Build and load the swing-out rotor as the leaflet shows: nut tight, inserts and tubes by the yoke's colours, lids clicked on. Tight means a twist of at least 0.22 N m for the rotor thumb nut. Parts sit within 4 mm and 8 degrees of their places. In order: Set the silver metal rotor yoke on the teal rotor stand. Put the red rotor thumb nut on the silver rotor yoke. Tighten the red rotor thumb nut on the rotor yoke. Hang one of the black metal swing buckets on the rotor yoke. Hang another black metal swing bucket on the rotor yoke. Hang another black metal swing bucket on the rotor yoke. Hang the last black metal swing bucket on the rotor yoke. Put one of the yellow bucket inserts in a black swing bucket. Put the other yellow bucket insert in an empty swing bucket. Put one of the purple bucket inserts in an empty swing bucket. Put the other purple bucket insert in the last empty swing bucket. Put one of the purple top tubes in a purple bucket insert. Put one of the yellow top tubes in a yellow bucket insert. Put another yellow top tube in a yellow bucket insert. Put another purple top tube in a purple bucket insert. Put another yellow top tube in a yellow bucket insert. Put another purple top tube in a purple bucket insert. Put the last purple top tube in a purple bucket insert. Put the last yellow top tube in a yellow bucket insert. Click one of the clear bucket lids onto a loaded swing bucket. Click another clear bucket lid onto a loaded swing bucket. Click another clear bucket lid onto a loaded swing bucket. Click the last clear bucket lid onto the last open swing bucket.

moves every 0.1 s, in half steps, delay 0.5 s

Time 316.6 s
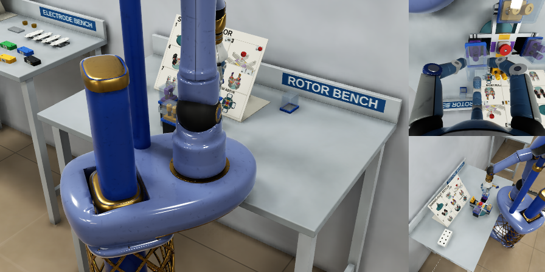C532 R504679612499600505462495592042t500470646i526514646m477514646e495571541

hold
hold
hold
hold
R502498498502500500500
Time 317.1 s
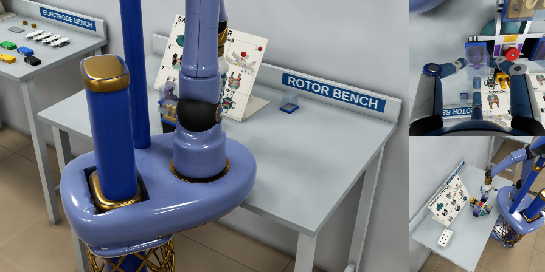C532 R505689612498600505464495593041t500470646i526515646m477514646e498572549

R503498495503498497500
R501500496
R500502498
R500504500
R500506500
R500506500
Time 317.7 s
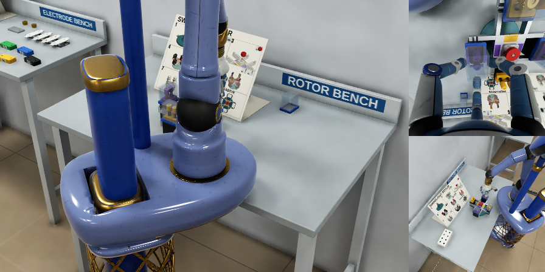C532 R505689612499600506464494593041t500470646i526515646m477514646e497572548

R500506500
R500506500
hold
hold
hold
